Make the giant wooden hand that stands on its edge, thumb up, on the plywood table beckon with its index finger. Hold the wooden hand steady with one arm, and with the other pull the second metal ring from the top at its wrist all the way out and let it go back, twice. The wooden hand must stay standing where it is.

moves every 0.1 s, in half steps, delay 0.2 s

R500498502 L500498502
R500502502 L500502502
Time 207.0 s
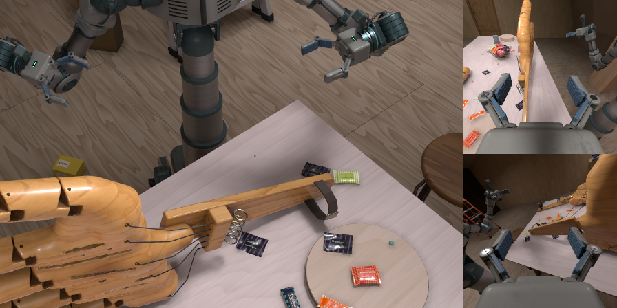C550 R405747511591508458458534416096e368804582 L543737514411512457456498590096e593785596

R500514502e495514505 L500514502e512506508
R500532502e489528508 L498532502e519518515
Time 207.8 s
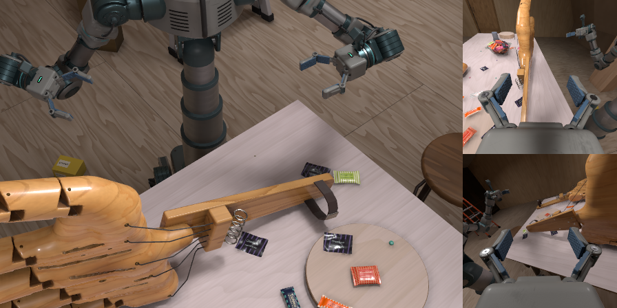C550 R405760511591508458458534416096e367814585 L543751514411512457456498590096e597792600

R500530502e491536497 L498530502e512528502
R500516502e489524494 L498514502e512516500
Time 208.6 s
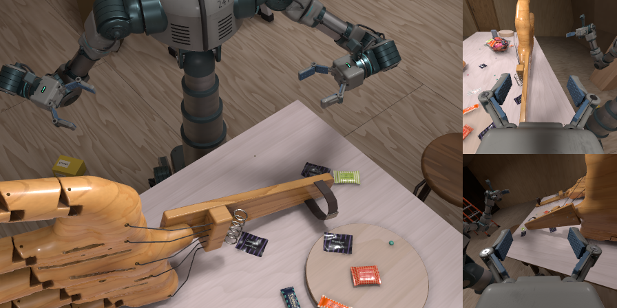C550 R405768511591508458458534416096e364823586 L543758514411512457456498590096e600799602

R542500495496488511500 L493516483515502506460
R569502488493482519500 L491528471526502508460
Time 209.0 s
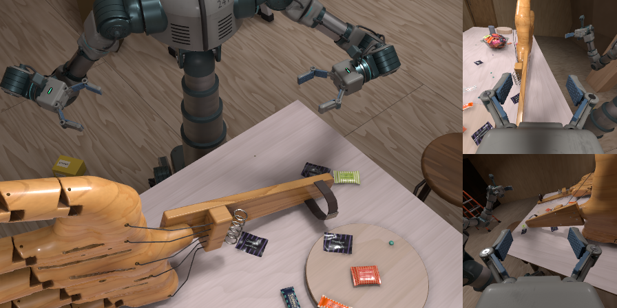C550 R412769510592512464462530413096e363822583 L542761512410513459457490590088e600799600

R597504484492474526500 L487540458534504510460
R583508474492476524500 L487540460534502510470
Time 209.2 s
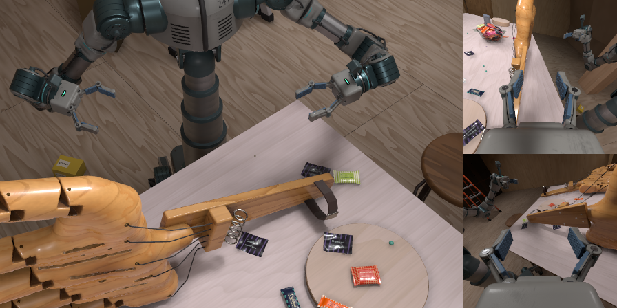C550 R422769508594520472468524408096e360819577 L541766507409515462459477588050e599799597

R569514464494476523500 L487540462534502510500
R566516460492476524500e496444401 L487540460534502510500
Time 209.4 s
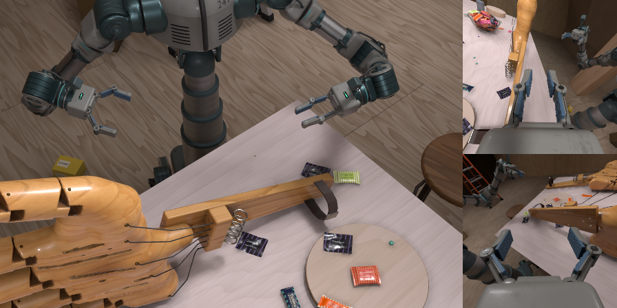C550 R432770506594528481476519405096e355813567 L539770502408516465462465585019e598799592

R573514461492476524500e517450394 L487540460534502510500
R577512461492474524500e538458390 L487540460534502510500
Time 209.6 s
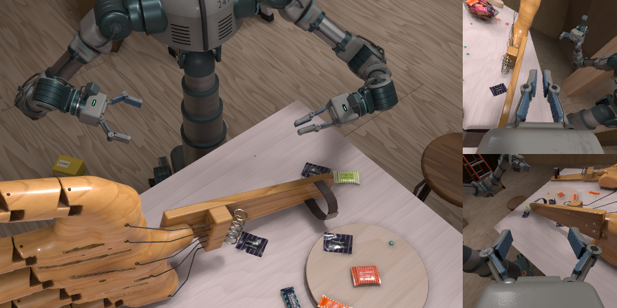C550 R439772501593536490483515403096e353807558 L538775498406516469465452580010e596800588

R574514459490474526500e559468391 L487538460534502510500
R572516457490474526500 L487540460534502509500
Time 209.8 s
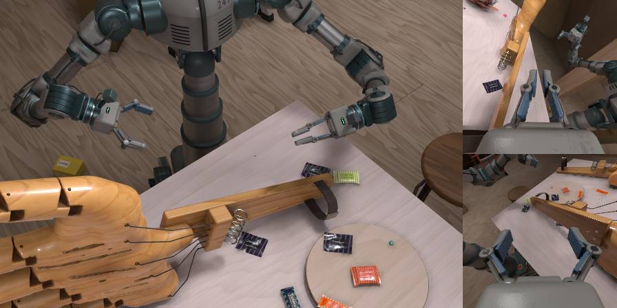C550 R448774497590544497492511401096e355801546 L536780493405517472468441574010e594800584

R572516456492476524500 L487540460534502509500
R569516452492476524500 L485538460534502510500
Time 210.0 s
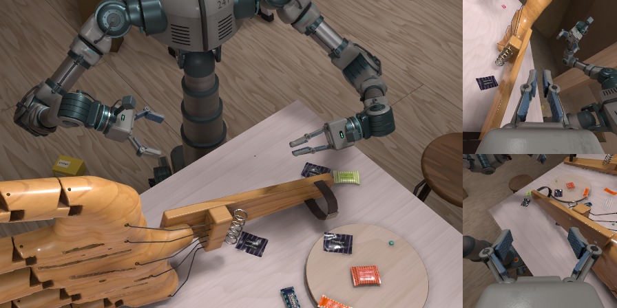C550 R455776492585552505501507400096e360797534 L534784488404516476471430566010e592800579

R567518450490474526500 L485538460534504510500
R565516455490474524500 L487538460534504510500
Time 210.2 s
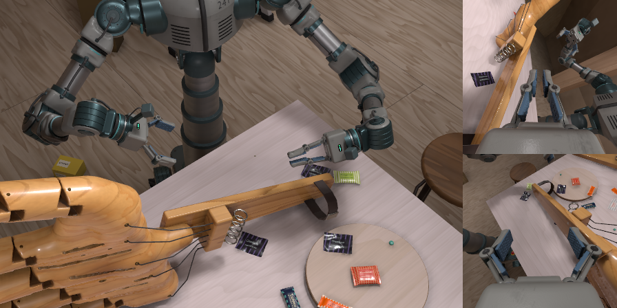C550 R465779486578562513513505401096e374793520 L532790482403516480476419554010e588801572

R566516458492476524500 L487538460534502510500
R560520449492476524500 L485540460534502510500
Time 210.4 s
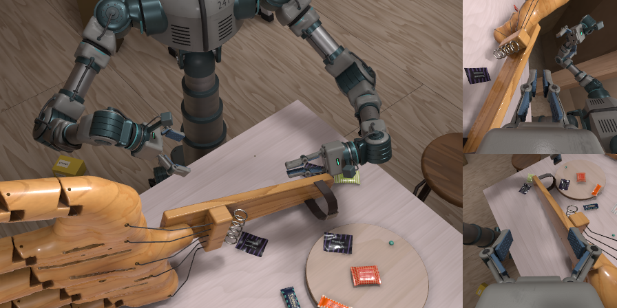C550 R470780481572567517520503402096e379792516 L531793479403514483479414546010e586800569

R552526436490476524500 L485540460534502509500
R548528433490476524500 L485538460532502509500
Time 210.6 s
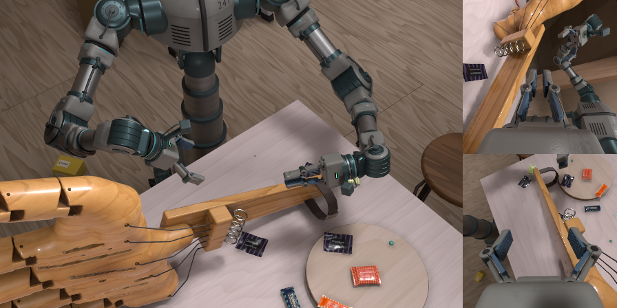C550 R477782477564574522529503404096e388788510 L530798474402512486483408534010e582800564

R544526438490476522500e586430467 L485534462530502509500
R533518454491482518500 L487524474523502506500
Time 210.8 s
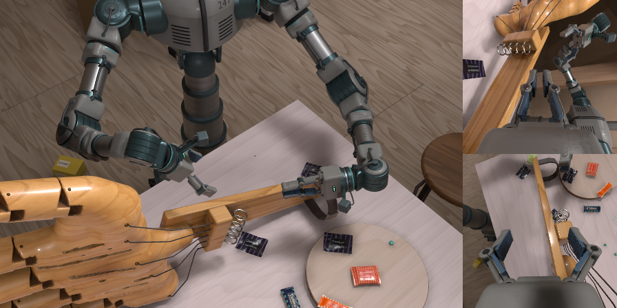C550 R482786469555580525538503407096e398782505 L528802469401511489487403523010e577798558

R517508471494490511500 L491512485515500504500
R506502489
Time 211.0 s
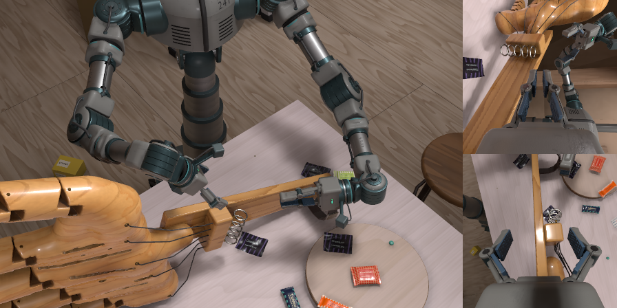C550 R488789461545585528547504412096e410772500 L527807465401508491491401510010e570795550

R502498498 L496498503
hold
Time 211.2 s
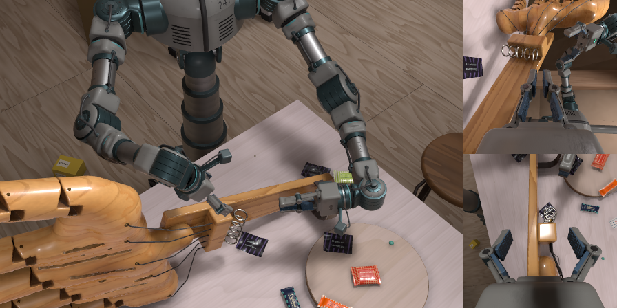C550 R489790460542586528548505413096e413771500 L526808464401507491492401507010e568794548

R498496502498500500500
hold
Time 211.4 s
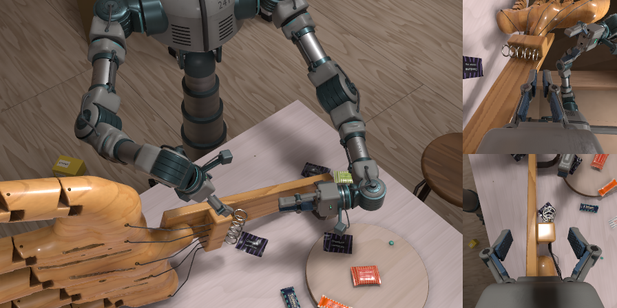C550 R489790460542586527548504412096e413771500 L526808464401507491492401508010e569794548

hold
R499496504 L497494505
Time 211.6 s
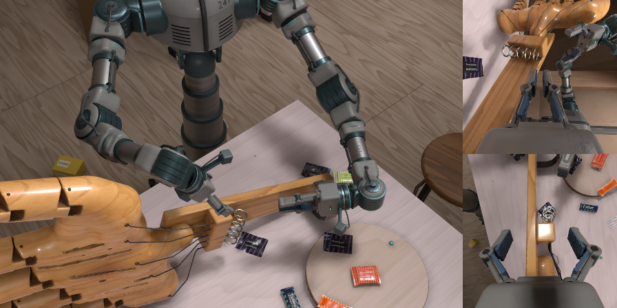C550 R489790459542587527548504412096e413771500 L526808464401508491492401508010e569794548

R499494504 L495492507
hold
L499494506
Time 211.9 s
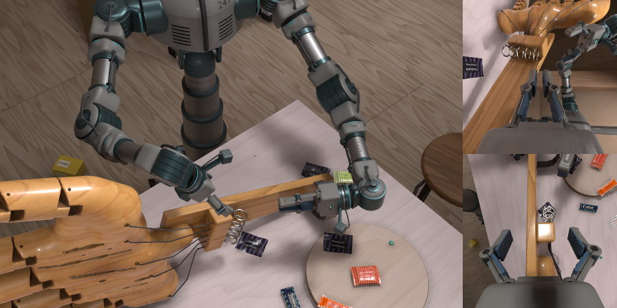C550 R489790460542587527548504412096e413771500 L526808464401508491492401508010e569794549

L499496504
hold
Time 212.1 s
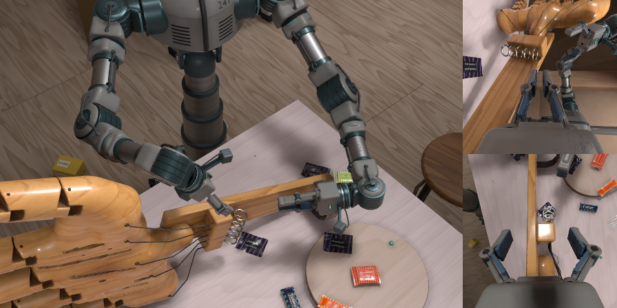C550 R489789460542587527548504412096e413770500 L526807464401508491492401508010e569794549

R499498504
R497508505 L496498503
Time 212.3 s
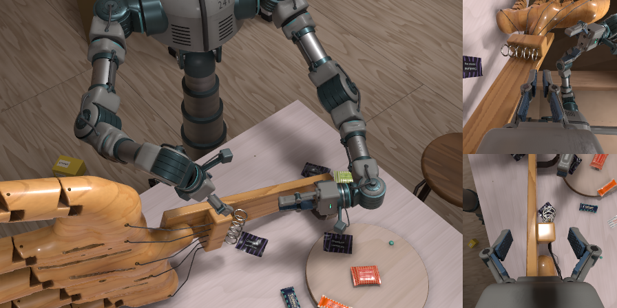C550 R489789460542587527548504412096e413770500 L526807464401508491492401508010e569794549

R497522507 L492502503
R497538507500498500500 L488508500
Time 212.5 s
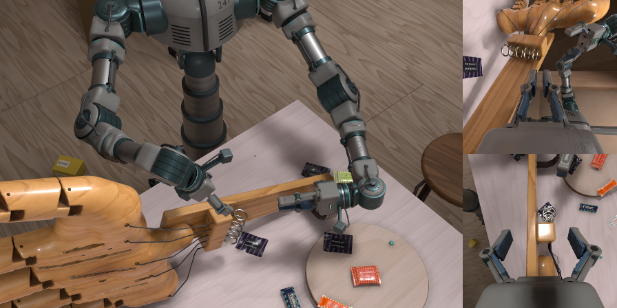C550 R489789460542587527548504412096e413771500 L526807464401508491492401508010e569794549

R497550507 L484512499
R497554505 L479514497
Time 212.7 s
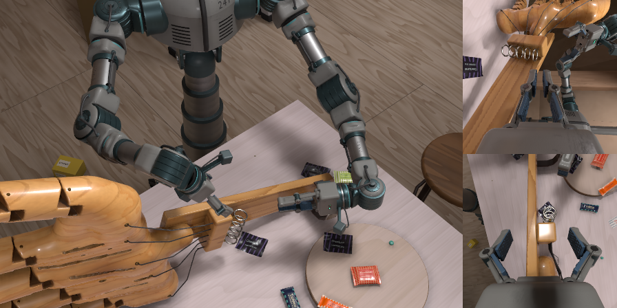C550 R489792460542587527548504412096e412772500 L526808464401508491492401508010e569795549

R494552503 L477518496
R494542503 L475518496
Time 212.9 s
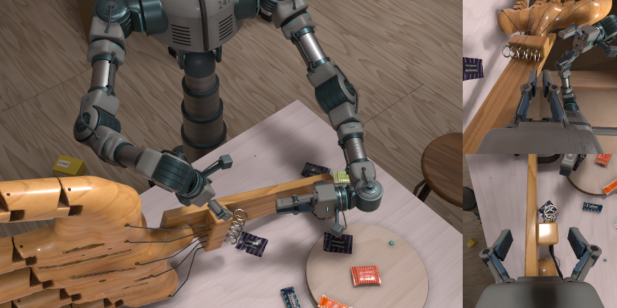C550 R488797461542587527549504413096e412775501 L524809463401508491492401508010e567795548

R494534503 L473516498502500498500
R496522503 L473516498
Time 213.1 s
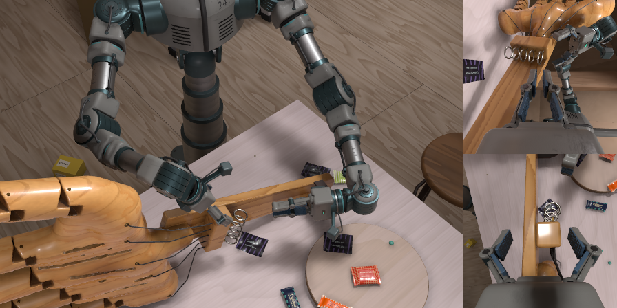C550 R488803461542587528549504413096e411778502 L522812463401507491492401508010e565795547

R498512502500500500467 L473514498500500500500
R498504502 L471512499
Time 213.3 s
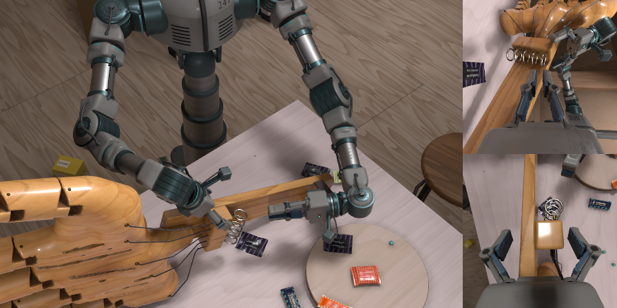C550 R488807461542586528549504413096e410780502 L519814462401508491491401507010e563795546

L473512498
L478508502
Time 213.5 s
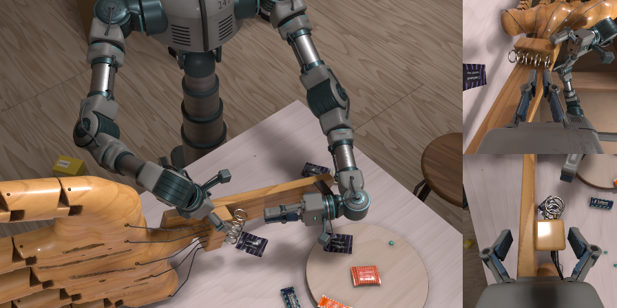C550 R488809461542586528549504413094e410780502 L517816461401508492491401507010e561795545

L480504503
L485502505
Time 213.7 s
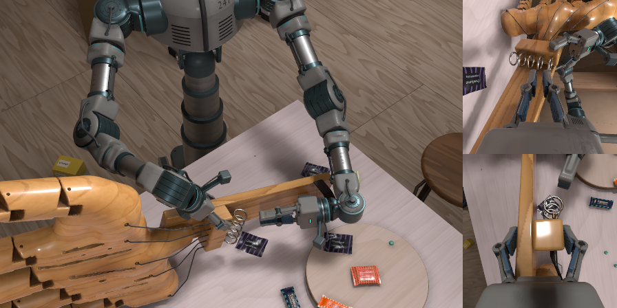C550 R488809460542586527549504413074e410781502 L514818460401508492492401507010e559795544

L490498504
L495496505
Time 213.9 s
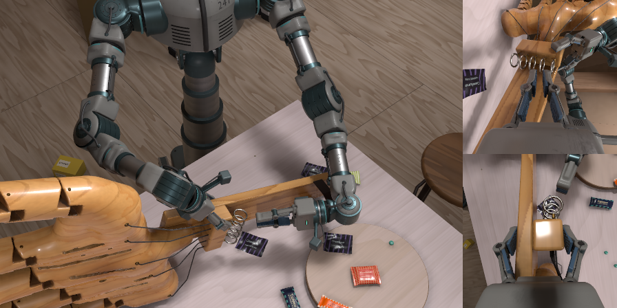C550 R488809460542586528549504413074e410780502 L512819460401508492492401507010e557795543

hold
hold
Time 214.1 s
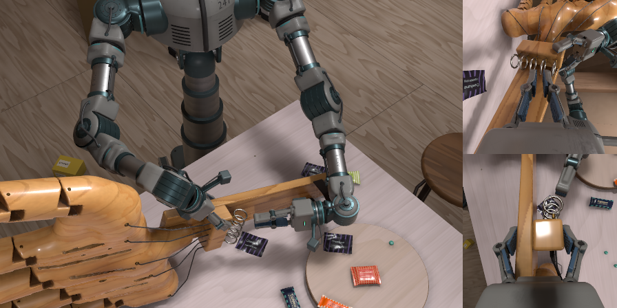C550 R488809460542586528549504413074e410780502 L511819460401508492492401507010e557795543

hold
hold
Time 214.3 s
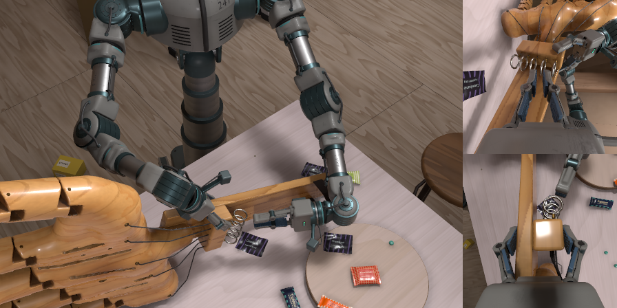C550 R488809460542586528549504413074e410780502 L511819460401508492491401507010e557795543

hold
L497494509
hold
L499494508
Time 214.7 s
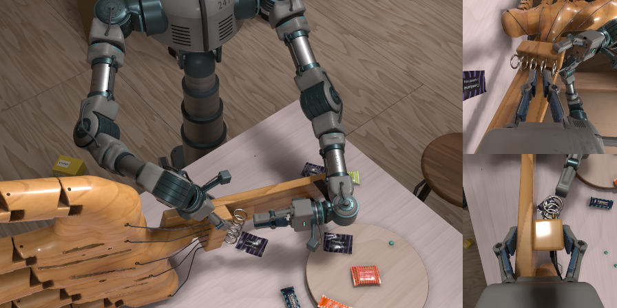C550 R488809460542586528549504413074e410780502 L511819460401508492491401507010e557795543

hold
hold
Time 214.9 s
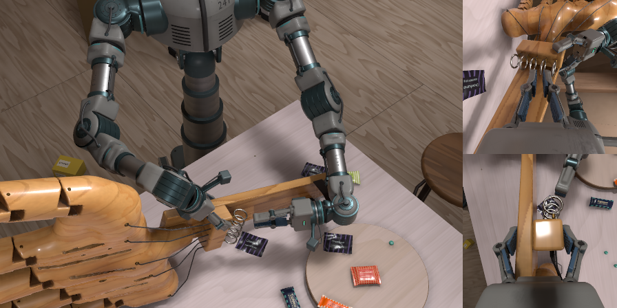C550 R488809460542586528549504413074e410780502 L511819460401508492491401507010e557796544

L489494506500502498500
L479494506499502496500
